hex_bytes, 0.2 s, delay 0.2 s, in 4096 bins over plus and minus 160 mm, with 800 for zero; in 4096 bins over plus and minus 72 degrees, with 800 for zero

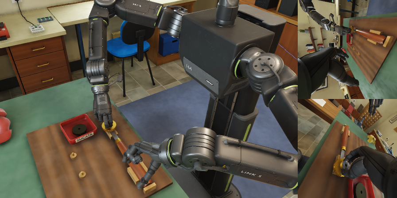R -145 662 692, 0 100 1, 21 1 -98, 20, tips 12 24 104, 20 57 105, 5 56 104, -8 34 50, -18 33 45. L -30 540 385, -62 73 -29, 43 0 -90, 70, tips 13 2 105, 20 -80 105, 5 -80 105, -8 -34 56, -18 -33 50. Base. Camera 723, 1 62 78, 100 -1 0

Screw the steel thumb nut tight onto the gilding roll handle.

7F37F97FD7FA7F89ACF1280080080080080080080180E80B8018057F47FD80D7F97FE7FB80180080080021F800800800800800800800800800800800800800800800800800800
